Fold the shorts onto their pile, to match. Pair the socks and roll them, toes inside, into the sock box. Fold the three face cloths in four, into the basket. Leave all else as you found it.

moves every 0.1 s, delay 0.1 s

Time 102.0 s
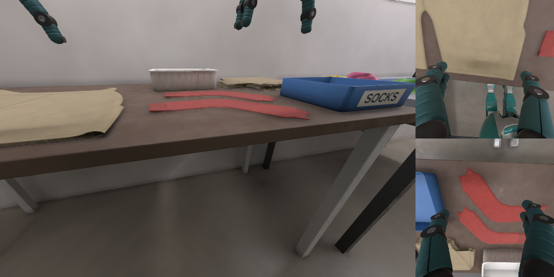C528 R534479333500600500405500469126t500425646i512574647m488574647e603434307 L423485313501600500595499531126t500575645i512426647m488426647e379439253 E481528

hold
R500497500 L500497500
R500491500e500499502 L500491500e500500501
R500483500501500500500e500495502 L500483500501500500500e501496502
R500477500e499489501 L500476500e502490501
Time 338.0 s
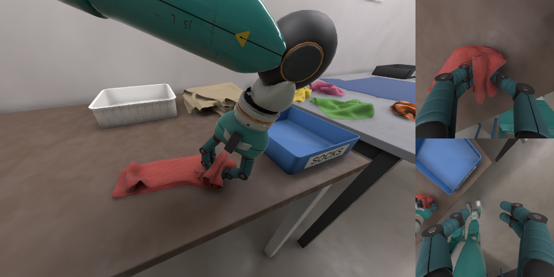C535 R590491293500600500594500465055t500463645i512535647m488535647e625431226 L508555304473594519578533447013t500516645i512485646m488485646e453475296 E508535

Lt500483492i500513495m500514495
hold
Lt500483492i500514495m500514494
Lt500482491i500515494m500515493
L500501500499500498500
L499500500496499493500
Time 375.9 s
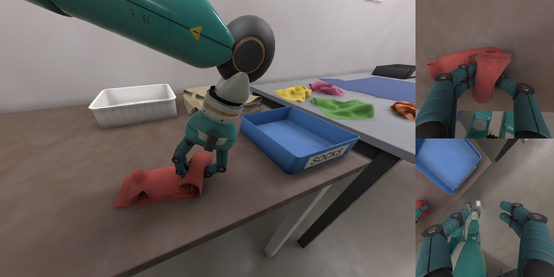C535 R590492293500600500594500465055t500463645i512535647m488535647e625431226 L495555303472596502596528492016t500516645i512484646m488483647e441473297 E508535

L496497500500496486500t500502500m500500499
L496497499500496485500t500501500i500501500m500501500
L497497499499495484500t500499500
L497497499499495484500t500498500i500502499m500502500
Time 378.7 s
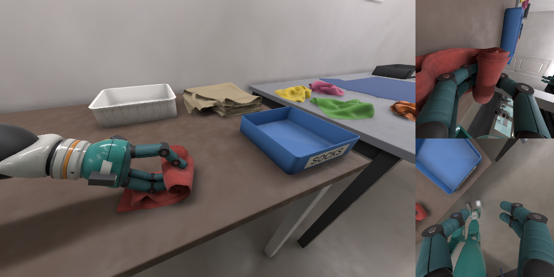C535 R590491293500600500594500465055t500463645i512535647m488535647e625431226 L485552301586544526542410513013t500516646i512487647m488486647e374489261 E508535

L498500500498499505500
L496499499497499511500t500499500i500499500m500499500e496505492
L496499497496499513500t500501500i500497500m500497500e497503494
L496499498496498512500t500503500i500495500m500496500e499500499
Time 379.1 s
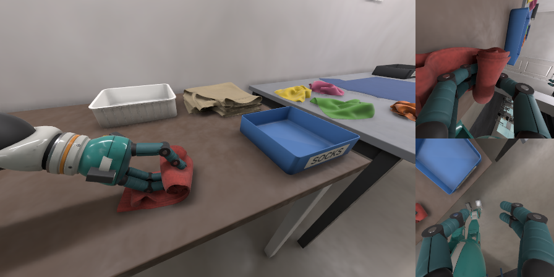C535 R590491293500600500594500465055t500463645i512535647m488535647e625431226 L484552300580555525552416517015t500517646i512486647m488485647e373490259 E508535

L496499499496498512500t500504500i500495500m500496500
L495500498496498512500t500503499
L495498499496498512500t500503500i500497500m500497500
L495499498496498512500t500503500i500497500
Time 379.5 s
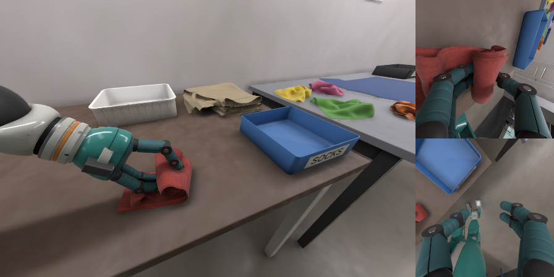C535 R590491293500600500594500465055t500463645i512535647m488535647e625431226 L481552300568569524566428523023t500521646i512481647m488480647e374489261 E508535

L496499498496499513500t500502500
L496499498495500513500t500502500i500497500m500498500
L495499498495501513500
L494500498495500513500t500502500i500498500m500497500
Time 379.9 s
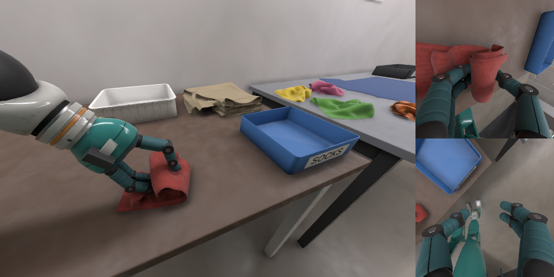C535 R590491293500600500594500465055t500463645i512535647m488535647e625431226 L479551299553582519578443528029t500523646i512477647m488478647e378486266 E508535

L495500498495500514500
L495500498495500514500t500503500i500498500m500497500
L495500499495500513500
L495500499495500512500
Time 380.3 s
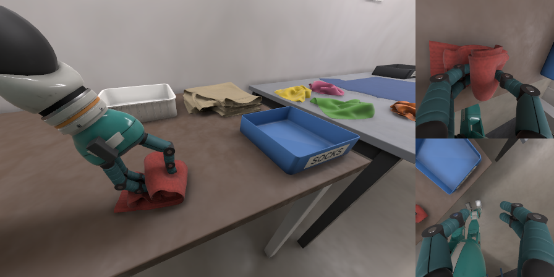C535 R590491293500600500594500465055t500463645i512535647m488535647e625431226 L476552298536592513587462531034t500526646i512475647m488475647e383485273 E508535

L497500500497500508500
L499500500m500500499
hold
hold
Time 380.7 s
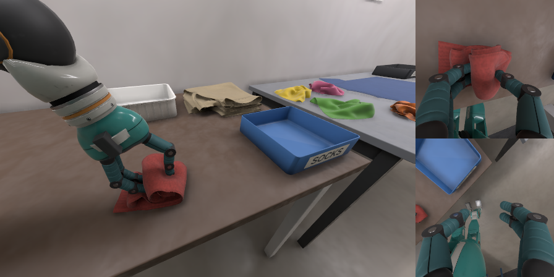C535 R590491293500600500594500465055t500463645i512535647m488535647e625431226 L475552297529595511589469532035t500527646i512475647m488475647e386484276 E508535

hold
hold
L499499500499501503500t500502499i500498499m500498500
L497499500498502506500t500503499i500496499m500496500e508494509
Re498496500 L498499500498502507500t500504500i500496500m500496500
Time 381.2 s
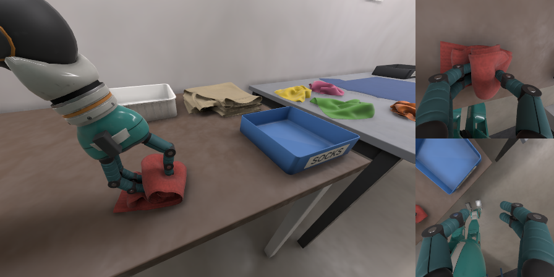C535 R590491293500600500594500465055t500463645i512535647m488535647e625431226 L475551297525596509591473531038t500528645i512474646m488473646e387483277 E508535

L497499499497501508500t500504500i500496500m500496500
L497498500497501508500t500504500i500496500m500496500
L497500499497502507500t500504500i500495500m500496500
L497499500498502507500t500503500m500496500
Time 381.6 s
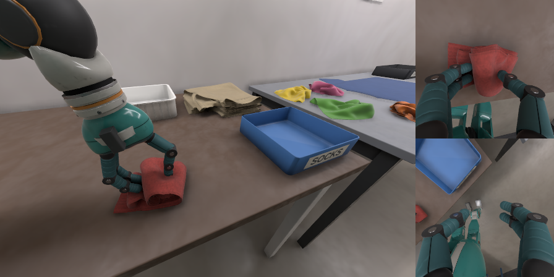C535 R590492293500600500594500465055t500463645i512535647m488535647e625431226 L473551297515599505594485530047t500533645i512469646m488469647e392482281 E508535

L497497500498502507500t500503500i500497500m500497500
L500494501497502508500i500498500
L503490502498502509500i500498500m500498500
L504488502498501509500
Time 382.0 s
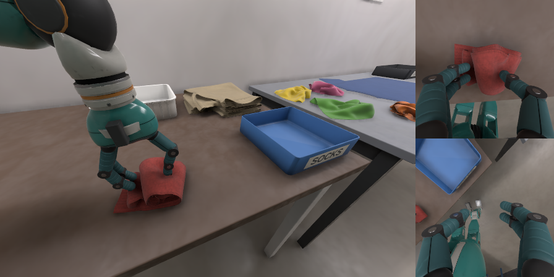C535 R590492293500600500594500465055t500463645i512535647m488535647e625430226 L473549297503600501596497528053t500536645i512466646m488466646e398480285 E508535

L504487502497501508500t500501500i500498500
L503487502497502508500m500499500
L504488502498502509500t500504500i500496500m500496500
L508494503498501508500t500505500i500495500m500495500
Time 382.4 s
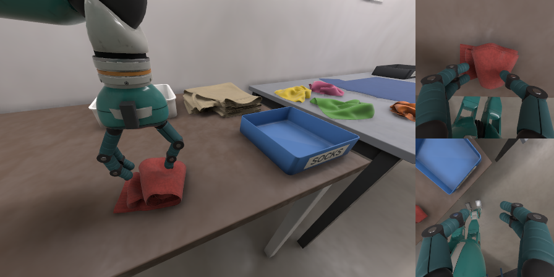C535 R590492293500600500594500465055t500463645i512535647m488535647e625430226 L474543298490600498596510525055t500537645i512464646m488464646e406477290 E508535

L512499504498501508500i500496500
L514501505498502508500t500507500i500493500m500493500
L515501504498502508500t500504500i500496500m500496500
L514501504498502507500t500508500i500492500m500491500
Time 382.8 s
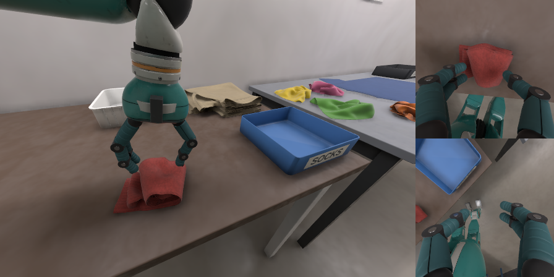C535 R590492293500600500594500465055t500463645i512535647m488535647e625430226 L480543299479598495595522523069t500543645i512458646m488458647e418477294 E508535

L513502504499501507500t500503500i500497500m500496500
L508505503499501507500t500506500i500494500m500494500
L504508501499500506500
L501509500499500505500t500504500i500496500m500496500
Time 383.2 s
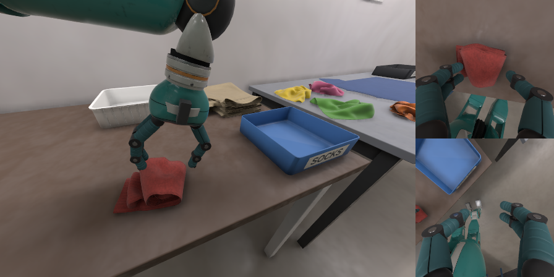C535 R590492293500600500594500465055t500463645i512535647m488535647e625430226 L483545300469595493592532521080t500549645i512452647m488452647e428478296 E508535

L500510500499500504500t500503500i500497500m500497500
L500510500499500504500e511502502
L500511500499500505500t500502500i500497500m500498500e513499503
L501510500499500505500i500498500e514498502
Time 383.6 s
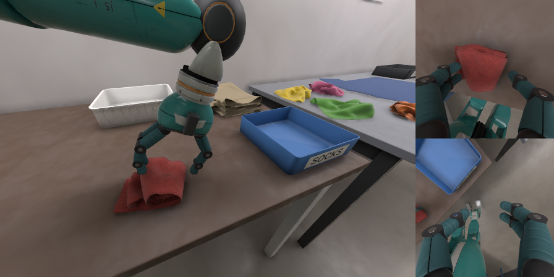C535 R590491293500600500594500465055t500463645i512535647m488535647e625430226 L483549300462592491590539520085t500552645i512449647m488449647e433479296 E508535

L501509501499500504500e513498501
L501505500500500503500t500501500m500499500
hold
hold
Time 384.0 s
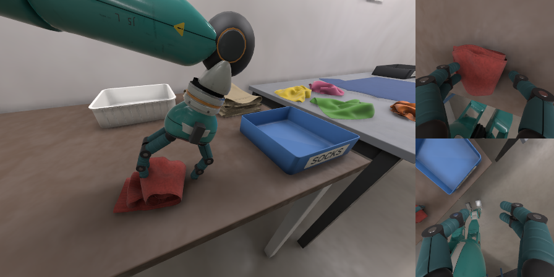C535 R590491293500600500594500465055t500463645i512535647m488535647e625430226 L483551300458590491588543520087t500553645i512448647m488448647e436478297 E508535

hold
hold
L499502500500500498500t500498500i500502500m500502500
L498503500501500495500t500496500i500503500m500503500
L497504499501500495500t500488500i500509500m500509500
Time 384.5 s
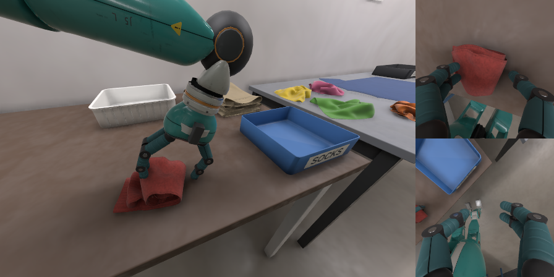C535 R590491293500600500594500465055t500463645i512535647m488535647e625430226 L483552300461592491589540521085t500551645i512449647m488449647e434478297 E508535

L497504499501500495500t500484500i500512500m500512500
L497503499501500495500t500479498i500517499m500516499
L498503500501500495500t500482498i500515499m500515499
L498503499501500495500t500480495i500519497m500519497
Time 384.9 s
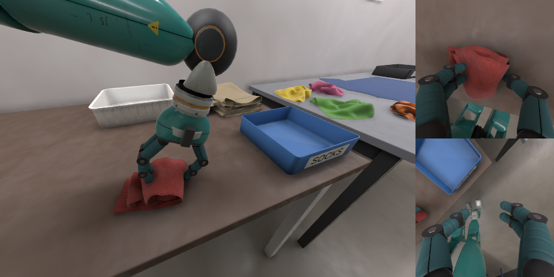C535 R590491293500600500594500465055t500463645i512535647m488535647e625430226 L482554300468595493592533521049t500531644i512465646m488464646e429479296 E508535

L498503499501500495500t500487497m500514498
L498502499t500497499i500505499m500506499
L498502500500500500500t500508503i500496502m500497502
Lt500517504i500488503m500489502
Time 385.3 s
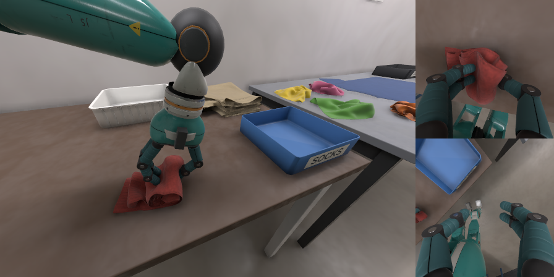C535 R590491293500600500594500465055t500463645i512535647m488535647e625430226 L481554300472596494593529521030t500522642i512475644m488474645e426479295 E508535

L499501500500500501500t500512503i500493502m500494502
L498501500500500502500t500508502i500494501m500494501
L498501500t500501500i500499500m500499500
L498502500499500501500t500492499i500505499m500505499
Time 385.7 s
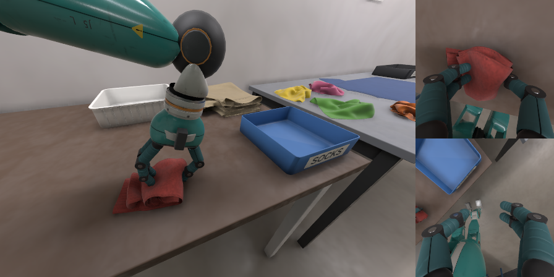C535 R590491293500600500594500465055t500463645i512535647m488535647e625430226 L481554300470595494593530521049t500534645i512467646m488467647e426479296 E508535

L498502500499500502500t500484496i500512497m500513497
L498502499t500477493i500518496m500518496
L499501500500500501500t500478493i500518496m500518496
L498501500500500501500t500484495i500515497m500515497
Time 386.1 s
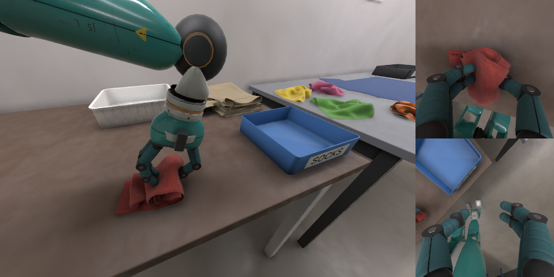C535 R590491293500600500594500465055t500463645i512535647m488535647e625430226 L480555300468595493592532521017t500514640i512480644m488481644e427480296 E508535

Lt500488497i500513497m500513497
L499501500500500501500t500489497i500513497m500513497
L499501500499500502500m500513496
Lt500490497i500511497m500511497
